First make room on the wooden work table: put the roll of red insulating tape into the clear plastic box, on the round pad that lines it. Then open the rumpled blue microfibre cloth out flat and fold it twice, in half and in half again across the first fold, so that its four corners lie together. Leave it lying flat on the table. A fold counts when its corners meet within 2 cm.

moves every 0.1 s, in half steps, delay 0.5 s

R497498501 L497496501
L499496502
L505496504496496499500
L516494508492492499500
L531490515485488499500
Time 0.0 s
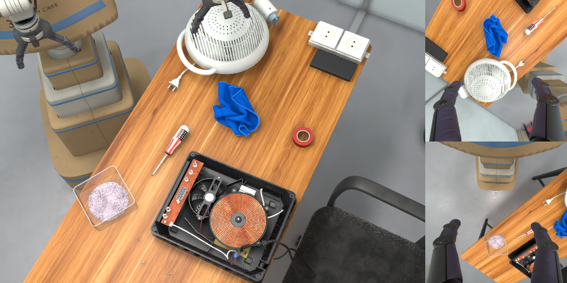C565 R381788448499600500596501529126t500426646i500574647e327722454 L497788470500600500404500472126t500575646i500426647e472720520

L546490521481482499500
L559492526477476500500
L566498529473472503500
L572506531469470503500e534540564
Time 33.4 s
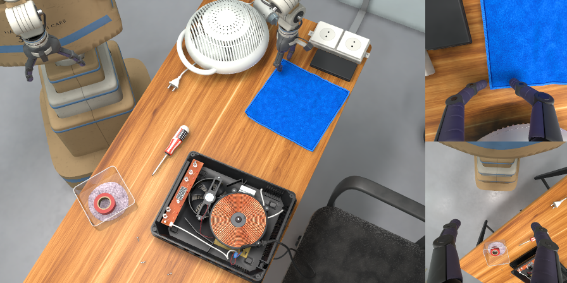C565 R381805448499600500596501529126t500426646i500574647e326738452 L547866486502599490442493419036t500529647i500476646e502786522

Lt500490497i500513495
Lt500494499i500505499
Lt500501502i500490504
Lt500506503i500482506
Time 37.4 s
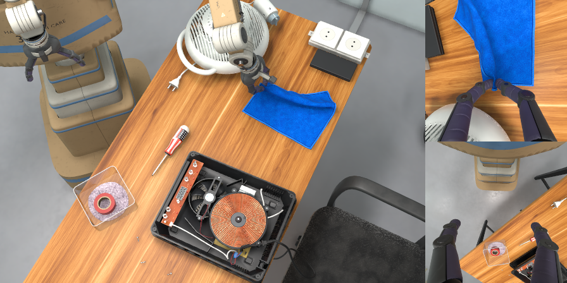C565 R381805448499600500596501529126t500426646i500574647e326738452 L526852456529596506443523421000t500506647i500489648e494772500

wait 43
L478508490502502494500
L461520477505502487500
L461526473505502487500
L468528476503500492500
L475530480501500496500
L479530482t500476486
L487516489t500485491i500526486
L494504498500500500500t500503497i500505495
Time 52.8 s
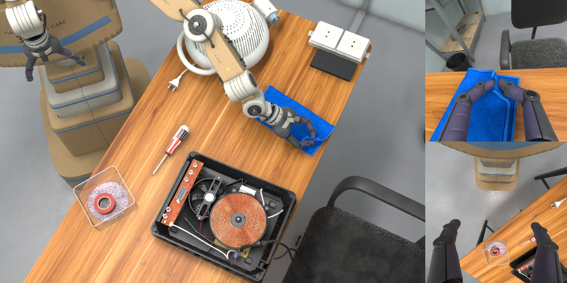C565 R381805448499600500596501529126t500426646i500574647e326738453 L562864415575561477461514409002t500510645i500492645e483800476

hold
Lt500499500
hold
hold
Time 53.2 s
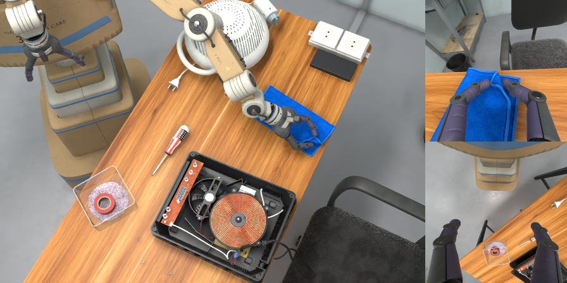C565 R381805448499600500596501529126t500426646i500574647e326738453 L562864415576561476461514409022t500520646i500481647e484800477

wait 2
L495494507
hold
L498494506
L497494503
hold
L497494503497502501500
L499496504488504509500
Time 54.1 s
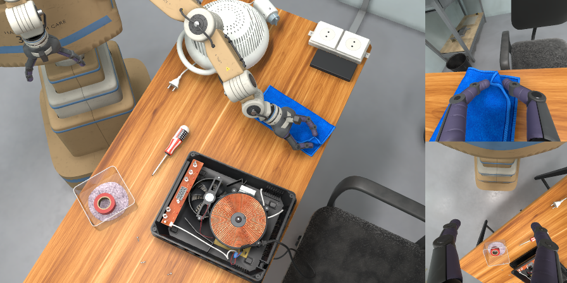C565 R381805448499600500596501529126t500426646i500574647e326738453 L562864415576561476461514409022t500519646i500481647e484799477

L499496504477504515500
L498494499472506518500
L496492492476508514500
L493490485483508511500
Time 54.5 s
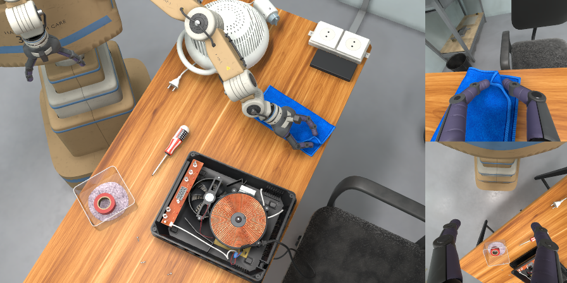C565 R381805447499600500596501529126t500426646i500574647e326738453 L562864415576561476460513409022t500519646i500481647e485799478

L491492478489506507500
L492494476491506501500
L492494476493506495500
L493496474492506493500
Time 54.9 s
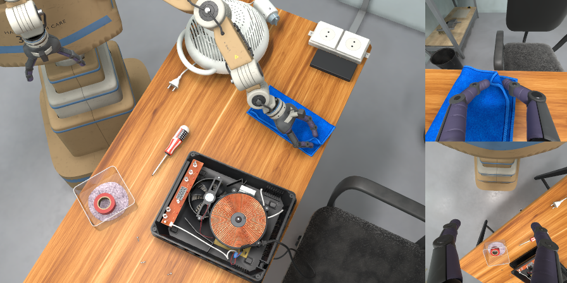C565 R381805448499600500596501529126t500426646i500574647e326738452 L562864414568563463456493410022t500519646i500481647e491797487

L491498473493506491500
L488488474496506492500
L486472480499504497500
L486456491501504503500
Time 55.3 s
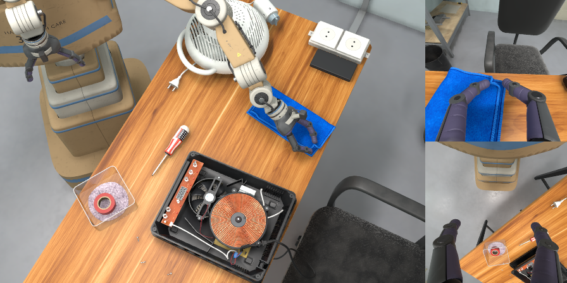C565 R381805447499600500596501529126t500426646i500574647e326738452 L561863408565562455453487413022t500519646i500481647e491798486

L490450498504502506500
L493464502502500505500
hold
hold
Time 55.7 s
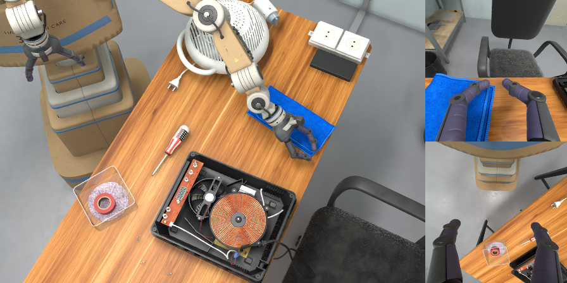C565 R381805448499600500596501529126t500426646i500574647e326738452 L559861402565558451449486415022t500519646i500481647e489799484

hold
hold
L501502522506500500500
L506508536513502499500
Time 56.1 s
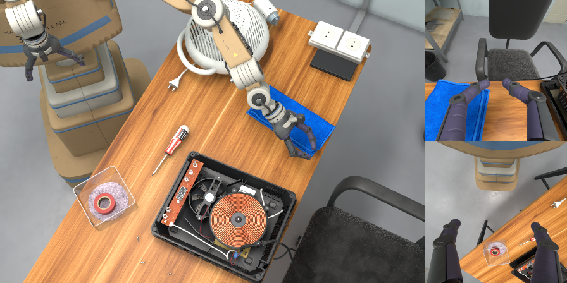C565 R381805448499600500596501529126t500426646i500574647e326738452 L558854401563561451448486416022t500519646i500481647e489795484

L505516534511502498500
L501522522507500498500
L500522506501498496500
L498518493496500492500
L497512486493500489500
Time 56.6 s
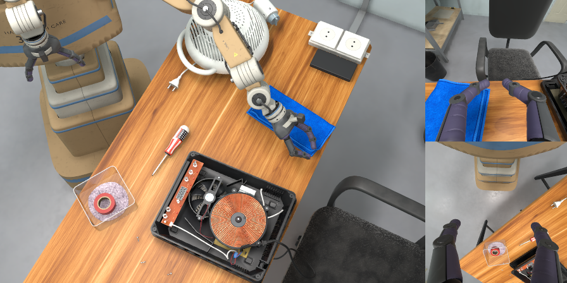C565 R381805448499600500596501529126t500426646i500574647e326738452 L559856404563562453448488415022t500519646i500481647e490794485

L495508483493500489500
L495508483495500492500
L496510488
L493510491499500497500
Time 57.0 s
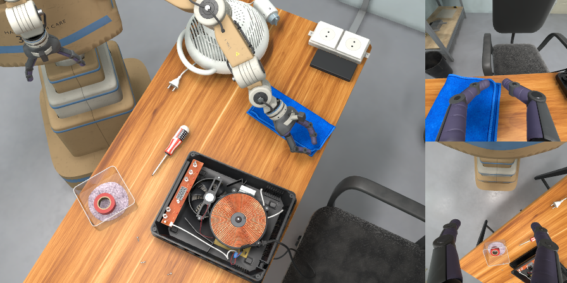C565 R381805448499600500596501529126t500426646i500574647e326738452 L560861407564562456448493415022t500519646i500481647e490797485

L494506493
L494502498
hold
hold
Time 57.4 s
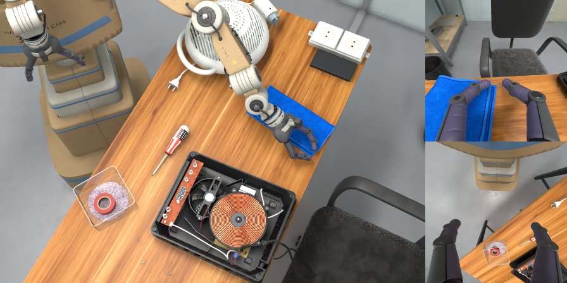C565 R381805448499600500596501529126t500426646i500574647e326738452 L560864403568556453447493415022t500519646i500481647e487802481

L493470506
L490442509500498500500t500503500i500497500
L486426520501496503500
L481430534504492508500t500505500i500495500
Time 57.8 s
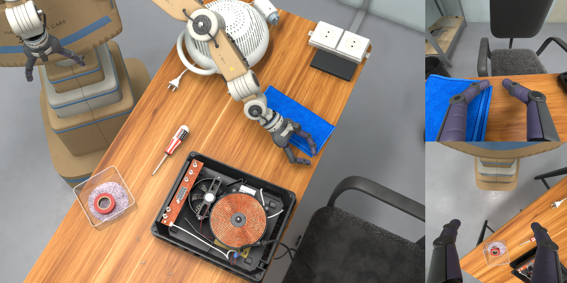C565 R381805448499600500596501529126t500426646i500574647e326738452 L560866401568556453447493415022t500519646i500481647e486804480

L475440546507484515500t500510500i500491500
L469448555511478523500t500505500i500495500
L469452561512474526500t500514500i500486500
L468454563514472526500t500504500i500495500
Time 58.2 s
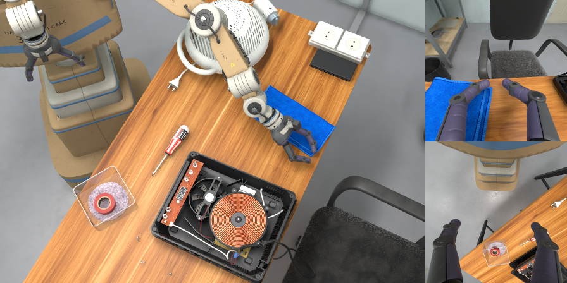C565 R381805448499600500596501529126t500426646i500574647e326738452 L559859402569556454448493415024t500521646i500479647e489796484

L468456565514472526500t500514500i500485500
L467456567514472526500t500504500i500496500
L466456569514472526500t500515500i500485500
L468456565514474526500t500504499i500495499
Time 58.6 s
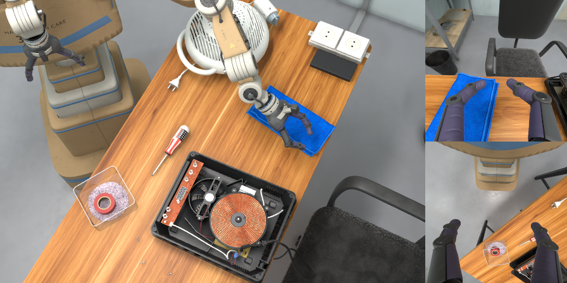C565 R381805448499600500596501529126t500426646i500574647e326738452 L554847412566566464459492409040t500529646i500472647e492785489

L472462554513478524500t500515499i500485499e464466465
L480472537509484516500t500515499i500484499e464470464
L487480523505490508500t500514500e475480476
L491490512e487496484
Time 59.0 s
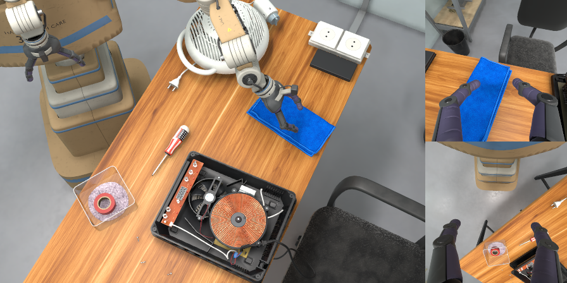C565 R381805448499600500596501529126t500426646i500574647e326738453 L548839426558580483479494402062t500540646i500461647e489778488

Li500497500
L494498504500498500500
hold
L497496503
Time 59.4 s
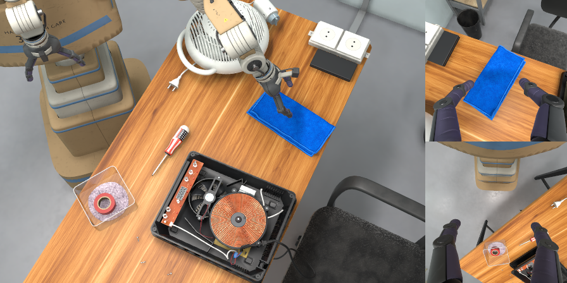C565 R381805448499600500596501529126t500426646i500574647e326738452 L543832435548588496493499400096t500557646i500444647e484771484

hold
hold
hold
hold
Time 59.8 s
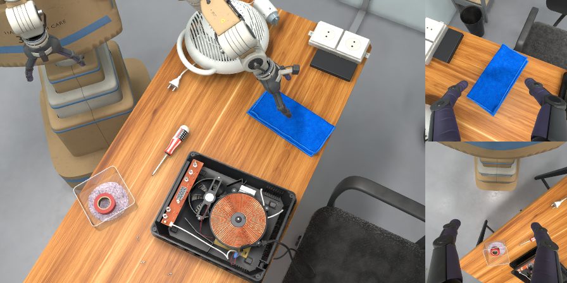C565 R381805448499600500596501529126t500426646i500574647e326738453 L543832436547588497494500400105t500561646i500439647e484771484

L495498502
L495500502
hold
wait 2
L490502509499492504500t500495501i500504501
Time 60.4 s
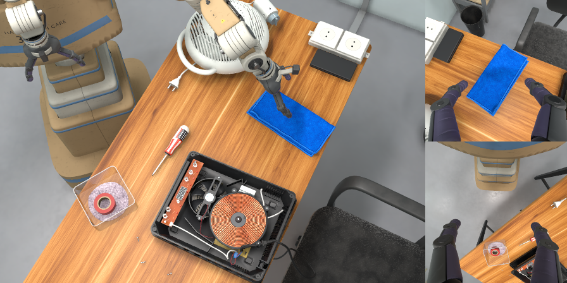C565 R381805448499600500596501529126t500426646i500574647e326738453 L543832436547588497494500400105t500561646i500439647e484771483

L484510513495484507500t500490501i500512502
L479518516491476512500t500494500i500505500
L477522521493472514500t500492499i500508499
L475522523492470516500t500494500i500501499
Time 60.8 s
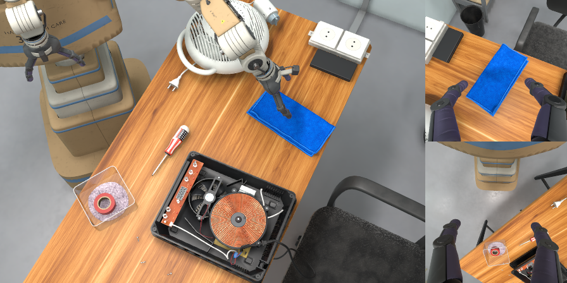C565 R381805448499600500596501529126t500426646i500574647e326738453 L543832436547588497494500400105t500561646i500439647e484771483

L475520523490468516500t500494500i500507500
L477520523490468516500t500494500i500504500
L477522523490470516500t500494500i500510500
L477524523492470516500t500493500i500511500
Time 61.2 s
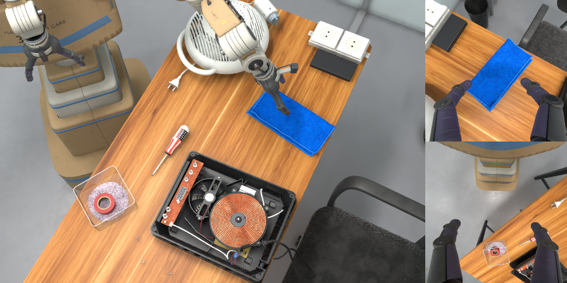C565 R381805448499600500596501529126t500426646i500574647e326738453 L540836439540592500510495401089t500553646i500447647e484772484

L478522524492468516500t500494500i500511500
L477524523490468516500t500494500i500511500
L477524523490470516500t500489500i500509500
L478524524490468516500t500488500i500505500
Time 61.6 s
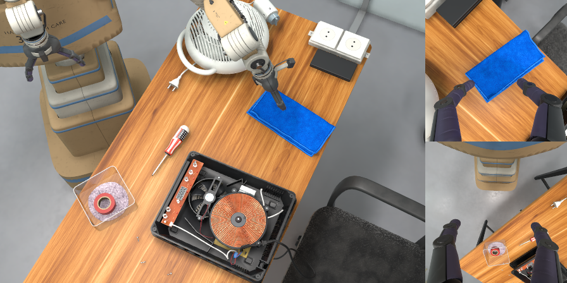C565 R381805448499600500596501529126t500426646i500574647e326738453 L535842443530596501534491406074t500545646i500454647e487772487

L480522520492470516500t500488500i500510500e513508522
L482522519492470516500t500494500i500506500
L486522516493474514500t500494500i500506500
L486526514494482511500t500498499i500503499
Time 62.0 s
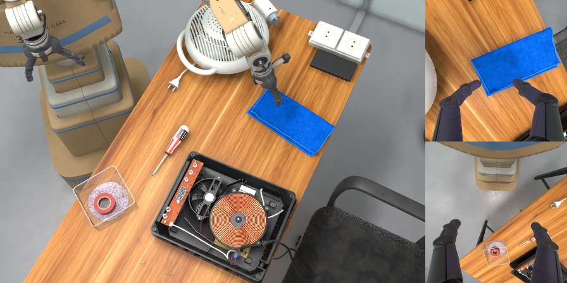C565 R381805448499600500596501529126t500426646i500574647e326738452 L530848447518598500556490418053t500536646i500467647e491774492

L488530510496490505500t500493498i500511497
L489534507t500498500i500504500
L492538504t500493498i500509497
L494538500t500501501i500499501
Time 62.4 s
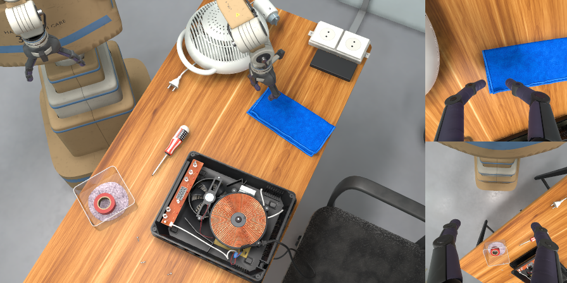C565 R381805448499600500596501529126t500426646i500574647e326738452 L527853451508600497573492432033t500525646i500474647e494777498

L496534500t500502501i500498501
L497520503
hold
hold
